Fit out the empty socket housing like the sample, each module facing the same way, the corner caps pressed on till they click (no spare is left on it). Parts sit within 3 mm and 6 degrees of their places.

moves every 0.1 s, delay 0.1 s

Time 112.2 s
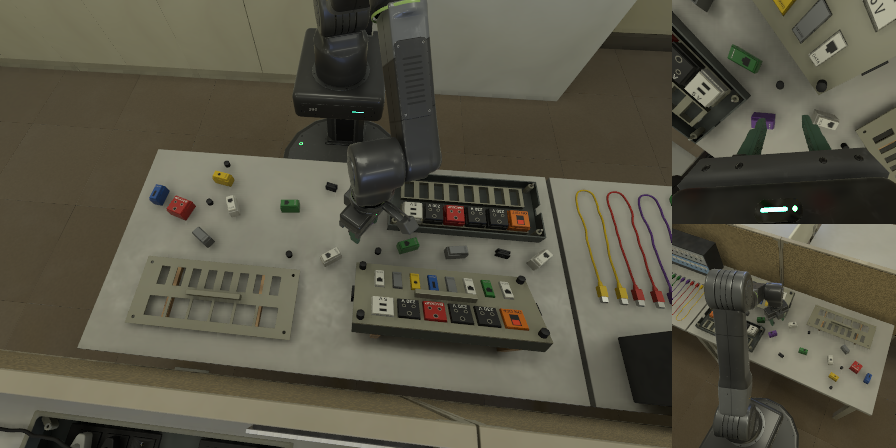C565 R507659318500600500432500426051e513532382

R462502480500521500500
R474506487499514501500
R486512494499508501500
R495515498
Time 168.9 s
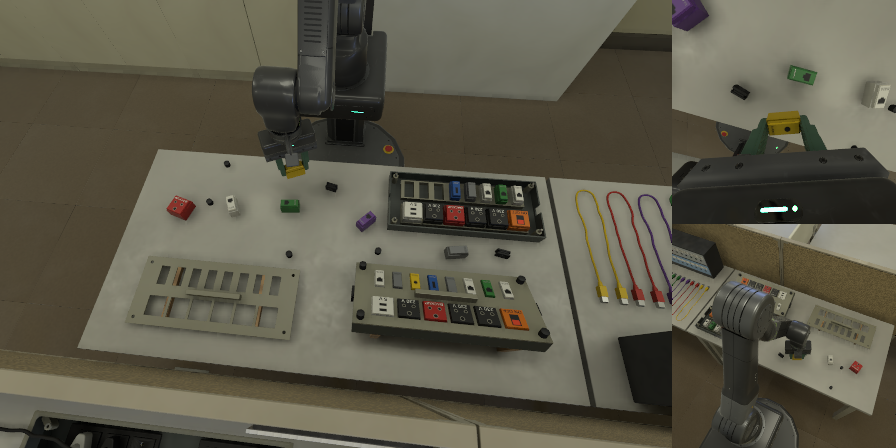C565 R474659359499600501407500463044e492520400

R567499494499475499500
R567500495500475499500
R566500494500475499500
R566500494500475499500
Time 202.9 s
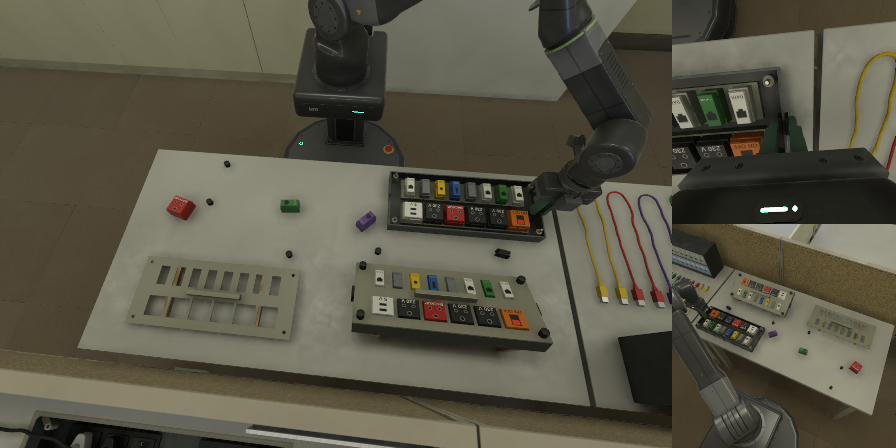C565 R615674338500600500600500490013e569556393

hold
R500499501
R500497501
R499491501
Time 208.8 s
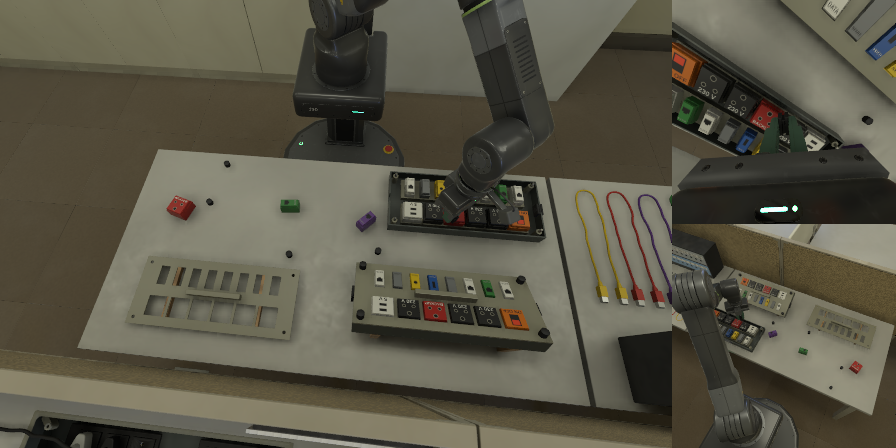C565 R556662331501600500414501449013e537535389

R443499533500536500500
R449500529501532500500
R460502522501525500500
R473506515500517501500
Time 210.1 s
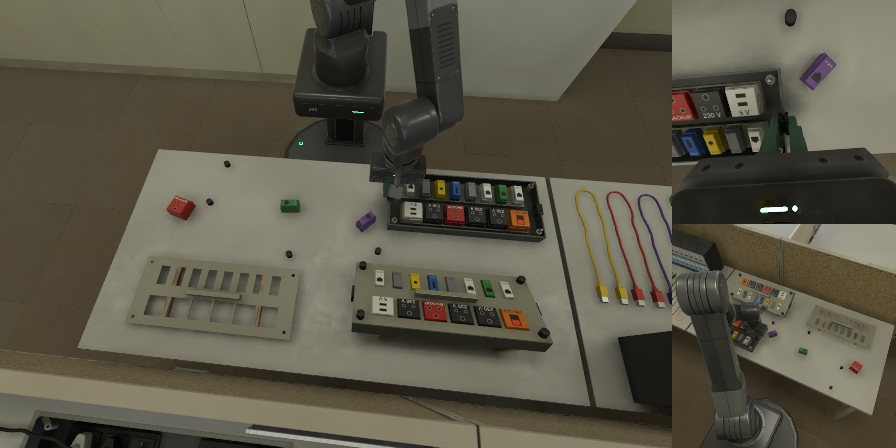C565 R527667346500600500400500509013e524528392

R500504501
R499504501
R499505501
R500505501
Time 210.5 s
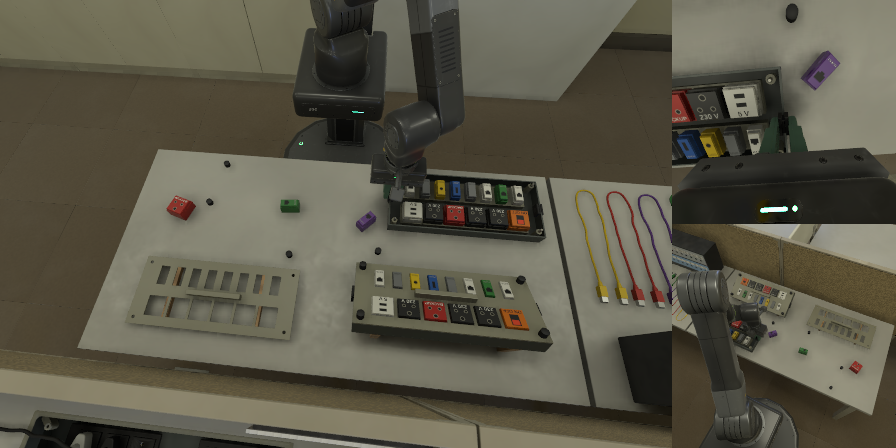C565 R528669347500600501400500509013e525529391

R500505501
R499505501
R499505501
R500505501
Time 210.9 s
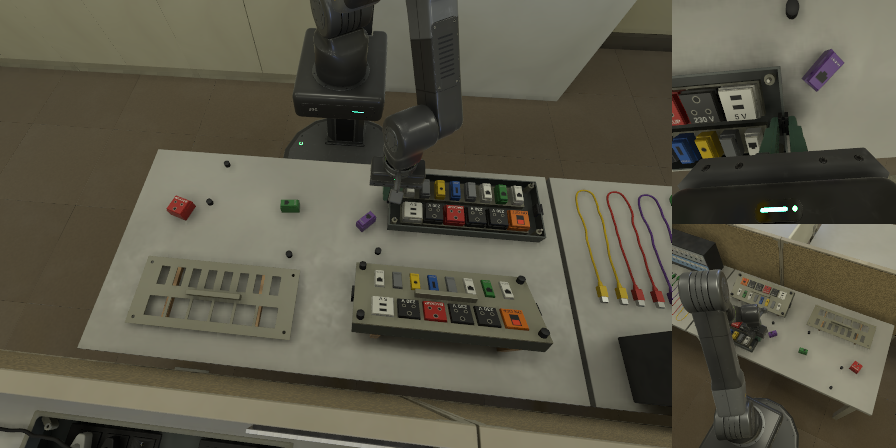C565 R528671347500600501400500509013e526530389

R500505501
R499505501
hold
hold
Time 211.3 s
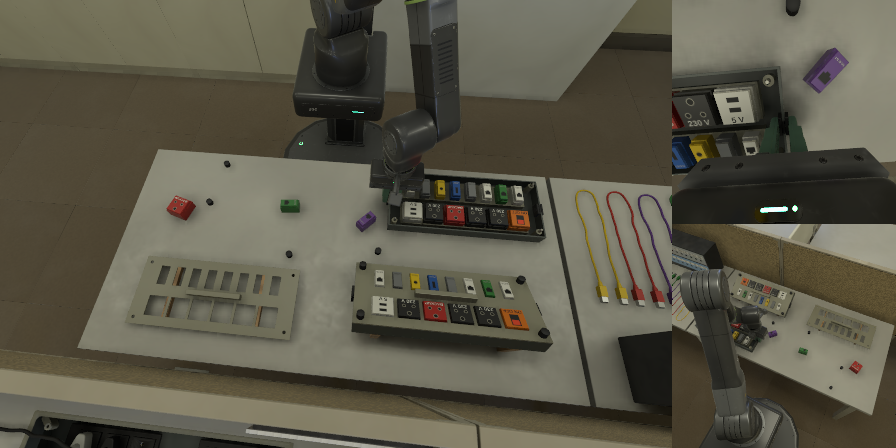C565 R528674347500600500400500509013e526532387

R499499501
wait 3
R500500501500500500515
R500500501500500500508
hold
hold
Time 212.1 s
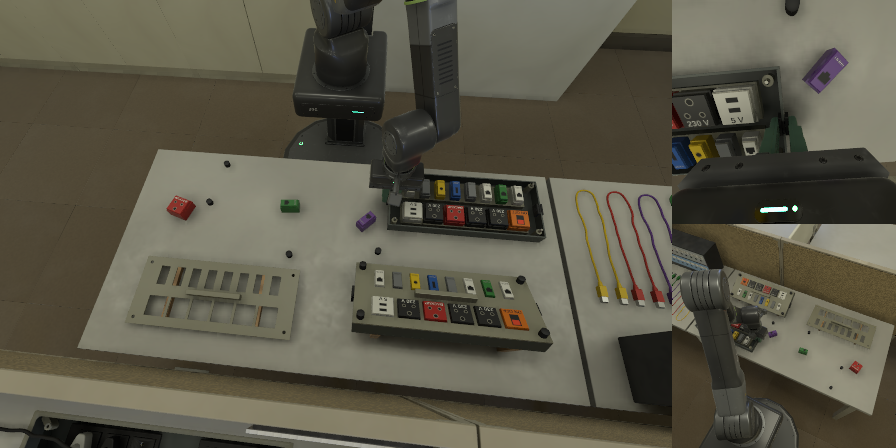C565 R528674347500600501400500509021e526532387

hold
hold
R500497500
R500491500
R499485501
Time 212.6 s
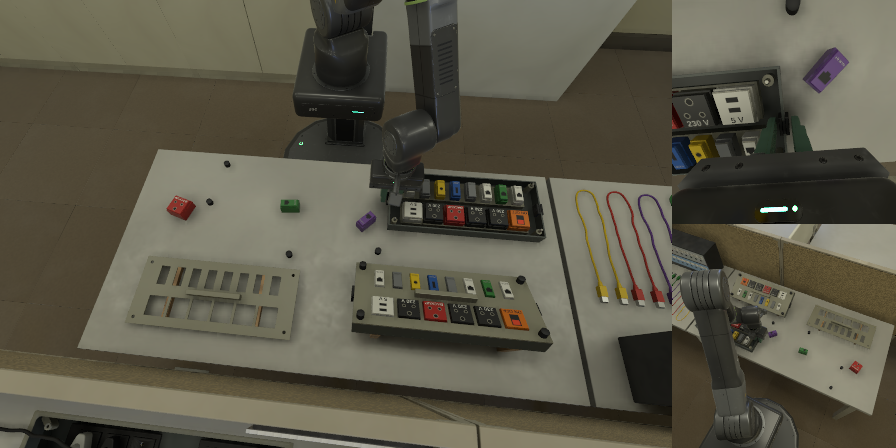C565 R528673347500600501400500509021e526532387

R497477500
R493474498500503500500
R484481492500507500500
R474492485500512500500
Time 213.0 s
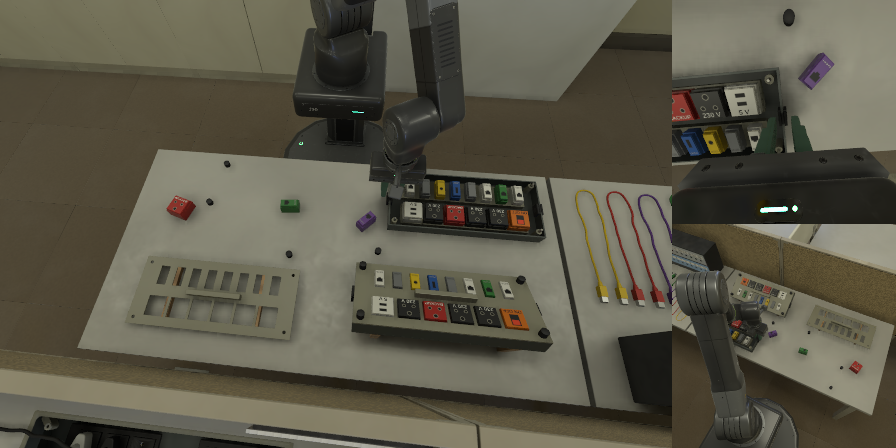C565 R527665346500600500401500511021e523527393

R461497477500517500500
R452499472500522501500
R447499470499524501500
R446500469499524500500
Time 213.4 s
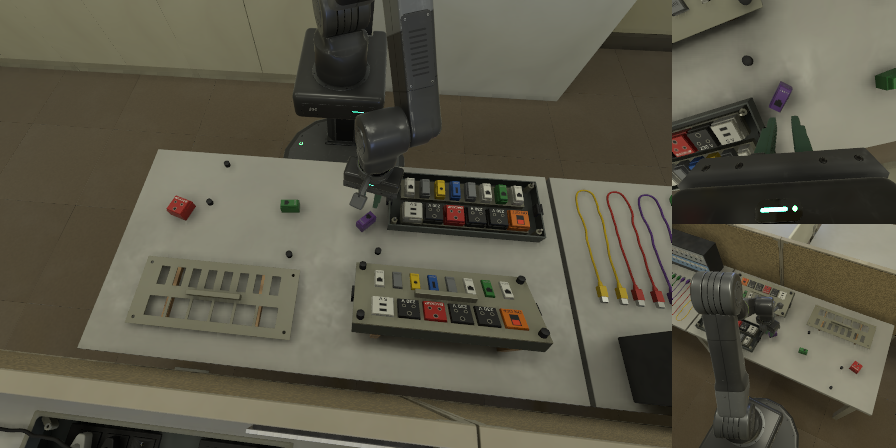C565 R511663337500600501406500535021e514528389

R445499468499525500500
R445499468500525501500
R445499469500525501500
R445500469500525500500
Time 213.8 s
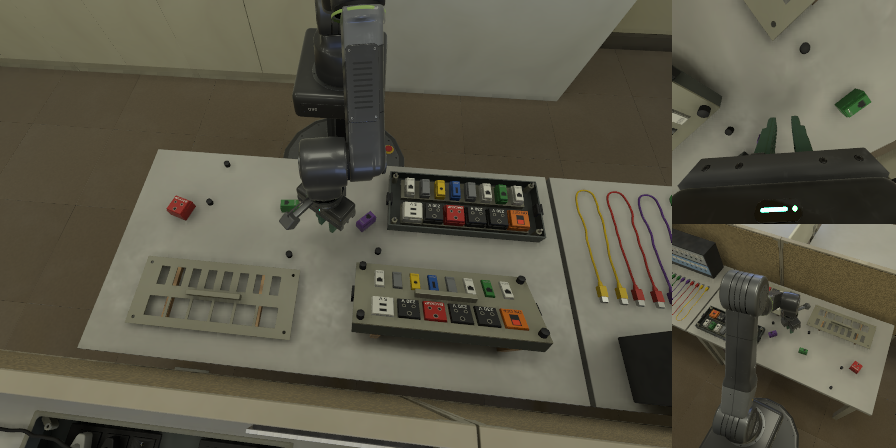C565 R488663323500600500425500566021e501532380

R445499469499524500500
R446499469499524501500
R446499469500525501500
R446499468500525501500
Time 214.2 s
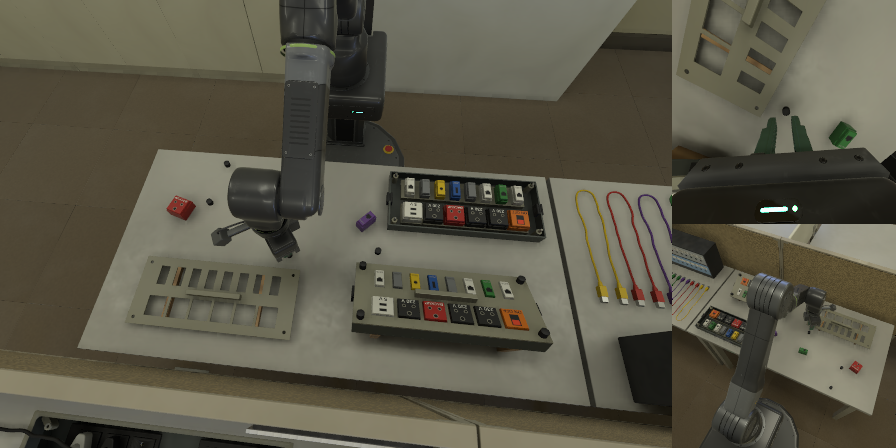C565 R464662309500600500454500589021e489540372

R446499468499524501500
R448499470499523500500
R453500473499521500500
R461501478499518501500
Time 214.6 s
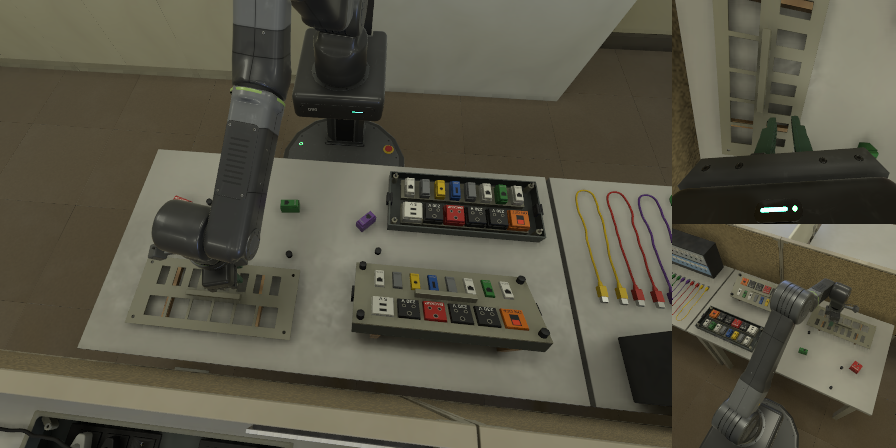C565 R441662295500600500489500599021e476552363

R474504485500512501500
R485506491500507500500
R494504496
R499501500499501501500
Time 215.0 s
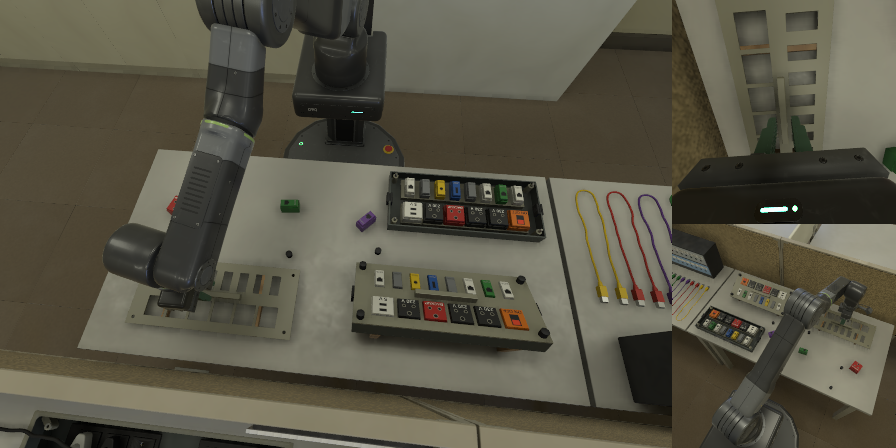C565 R428664287500600501509499600021e469562358

hold
hold
hold
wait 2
R502498500
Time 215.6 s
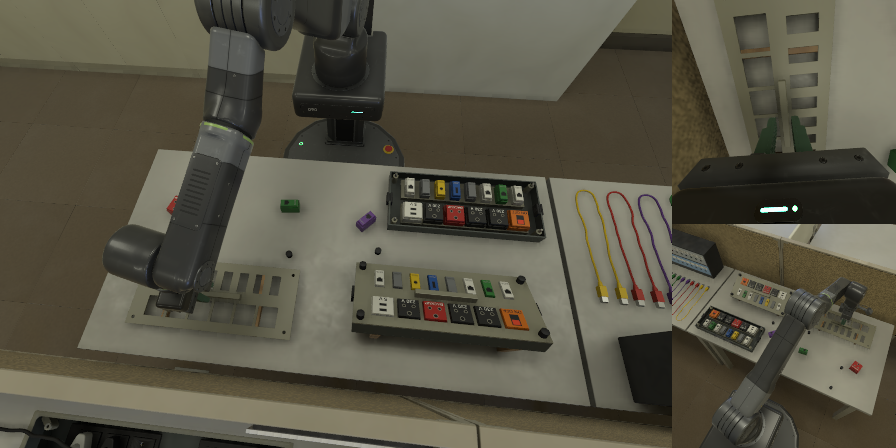C565 R428665287499600500510500600021e469562358

hold
hold
hold
R501505502500500499508
R502511503
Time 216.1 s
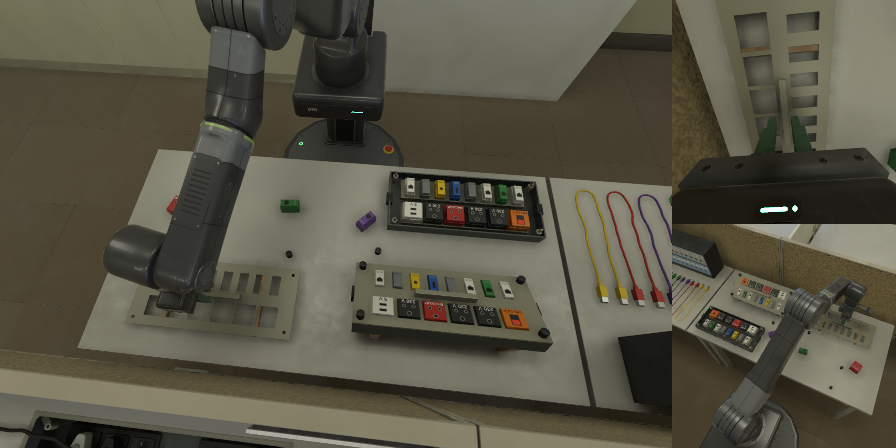C565 R428665287499600500510500600021e469562358

R502515503
R502514501
R501511501
R501506501
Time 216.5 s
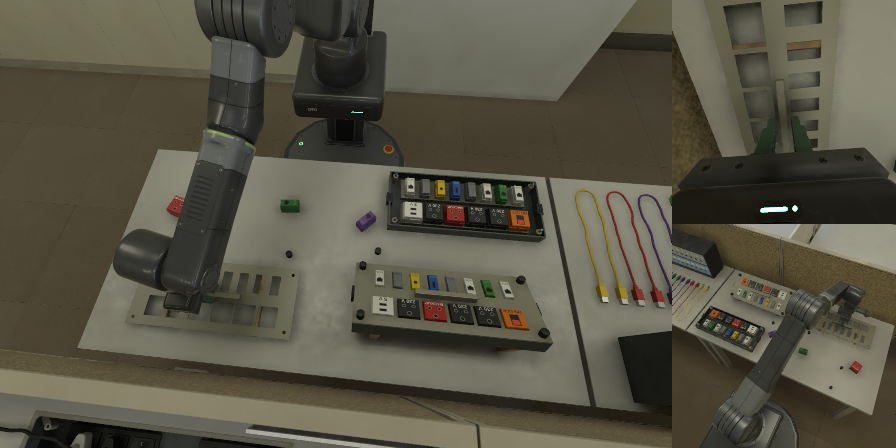C565 R429670287500600500510500600021e469565357

R500502501
hold
hold
R501499501
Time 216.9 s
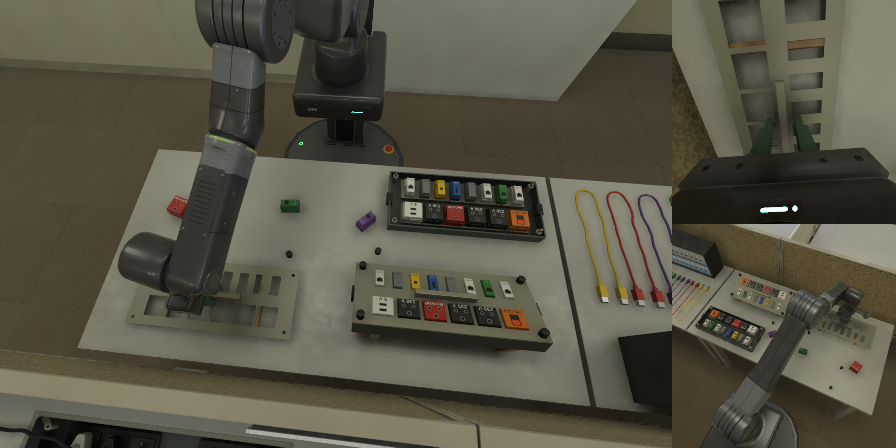C565 R429672287500600500510500600029e468566357

hold
hold
hold
R501499501500500500471
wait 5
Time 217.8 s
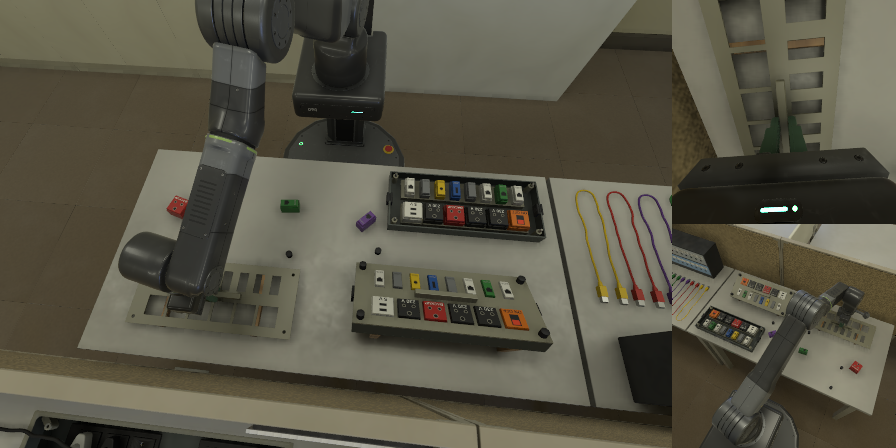C565 R429672288500600500510500600011e468566357

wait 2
R500495501
R500489501
R501476500
R501463500
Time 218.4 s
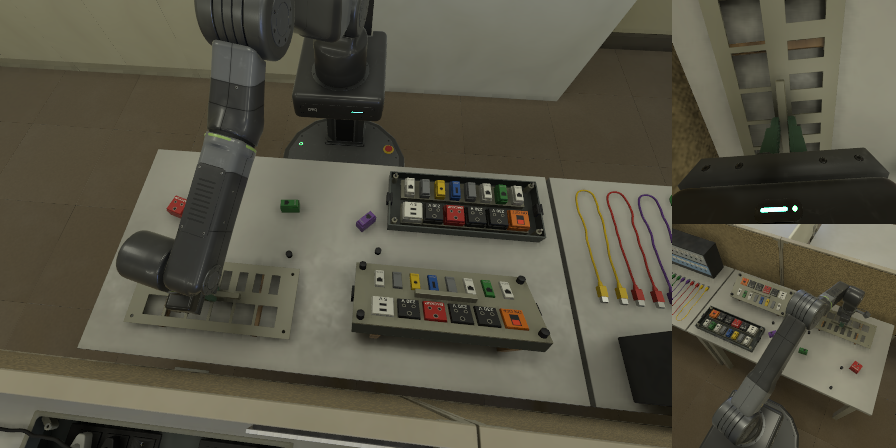C565 R429670288500600500510500600011e469565357

R501453501
R501449501
R500447500
R501448500
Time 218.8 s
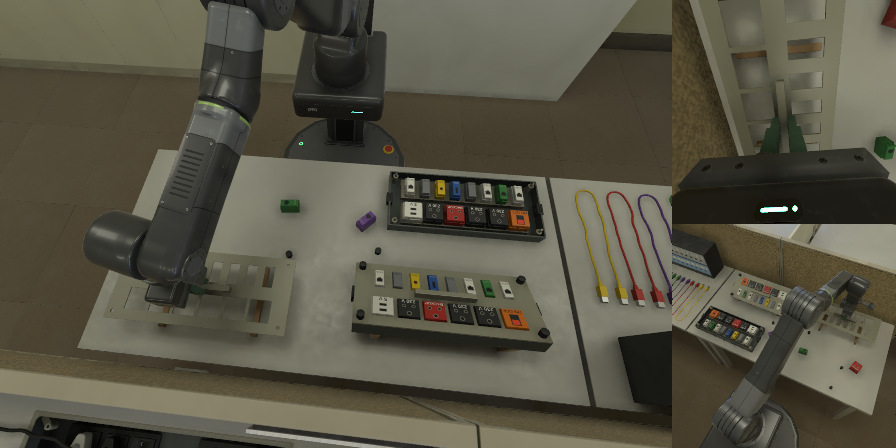C565 R429652288500600500510500600011e470556362

R502453501
R503460502
R509472504
R518486507
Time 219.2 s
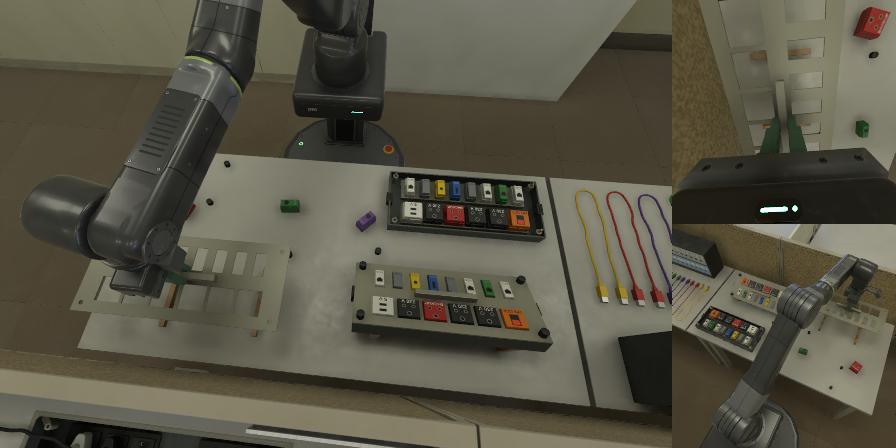C565 R429632288500600500510500600011e472550367

R528494511
R538498515
R545499518
R548499519
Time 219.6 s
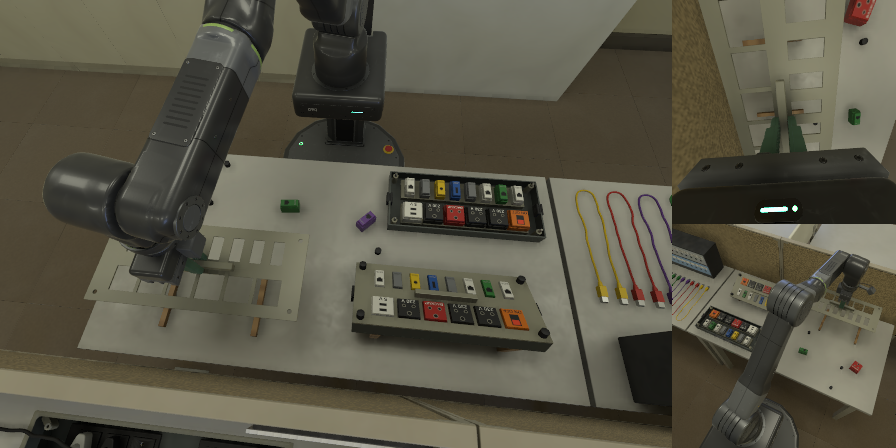C565 R441629292500600500510500600011e478542372

R549498519
R549499519
R548499519
R548499519
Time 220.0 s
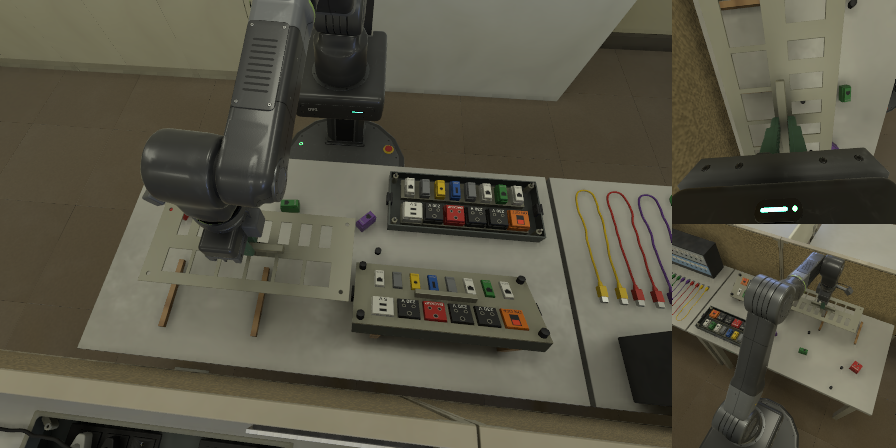C565 R461629300500600500510500600011e489533380

R548499519
R548499519
R548499519
R548499519
